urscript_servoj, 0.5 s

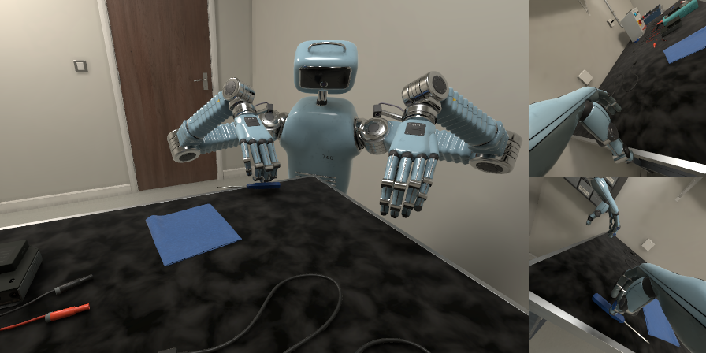R joints 71 63 -9 136 82 -91 37, 478 -72 52, 0 0 -100, 75 67 0, 19, tips 16 74 126, 25 110 127, 7 108 127, -11 105 122, -28 107 106. L joints 63 85 -6 125 77 -88 45, 554 235 79, -1 0 -100, -99 12 1, 96, tips 16 -34 127, 24 -145 129, 6 -148 128, -11 -148 122, -28 -150 107. Torso joints 191. Camera 1134 183 334, -86 -33 -38, -36 93 1
servoj([1.2358, 1.0964, -0.1512, 2.3754, 1.4260, -1.5872, 0.6371]) # right
rq_move(210) # right
set_thumb([0.016, 0.074, 0.126]) # right
set_index([0.025, 0.110, 0.127]) # right
set_middle([0.007, 0.108, 0.127]) # right
set_ring([-0.011, 0.105, 0.122]) # right
set_little([-0.028, 0.107, 0.106]) # right
servoj([1.0974, 1.4894, -0.1030, 2.1775, 1.3360, -1.5272, 0.7923]) # left
rq_move(28) # left
set_thumb([0.016, -0.034, 0.127]) # left
set_index([0.024, -0.145, 0.129]) # left
set_middle([0.006, -0.148, 0.128]) # left
set_ring([-0.011, -0.148, 0.122]) # left
set_little([-0.028, -0.150, 0.107]) # left
set_torso([0.191])

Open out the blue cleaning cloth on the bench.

servoj([1.2978, 1.1255, -0.2652, 2.3033, 1.2135, -1.6751, 0.8482]) # right
rq_move(173) # right
set_thumb([0.016, 0.064, 0.127]) # right
set_index([0.025, 0.113, 0.127]) # right
set_middle([0.007, 0.114, 0.127]) # right
set_ring([-0.011, 0.114, 0.122]) # right
set_little([-0.027, 0.117, 0.106]) # right
servoj([1.3060, 1.2954, -0.3098, 2.1066, 1.2424, -1.5498, 0.7538]) # left
rq_move(50) # left
set_thumb([0.016, -0.039, 0.127]) # left
set_index([0.025, -0.140, 0.128]) # left
set_middle([0.006, -0.139, 0.127]) # left
set_ring([-0.011, -0.139, 0.122]) # left
set_little([-0.028, -0.141, 0.106]) # left
